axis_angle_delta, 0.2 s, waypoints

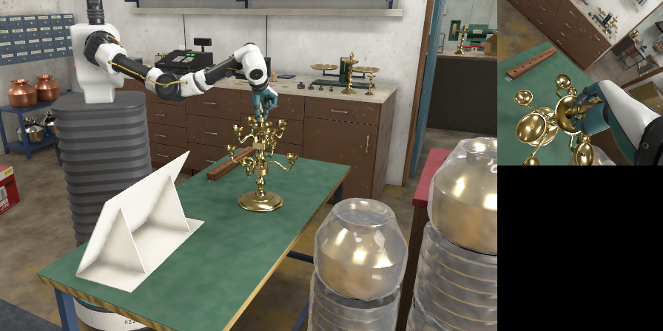R 563 -445 340, 0 0 -100, 56 83 0, 22, tips 15 28 124, 24 65 125, 6 65 125, -10 41 63, -21 39 56. Base. Camera 199 -1879 740, 20 91 -37, 98 -22 -1

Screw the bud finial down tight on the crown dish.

position: 0.0 -0.1 0.0; rotation: 0.01 0.03 -1.00 1.3; gripper: 0.8; thumb: 0.1 0.9 -0.2; index: -0.1 -0.6 -0.1; middle: 0.0 -0.6 -0.2; ring: 0.0 0.0 -0.3; little: 0.0 0.0 -0.2
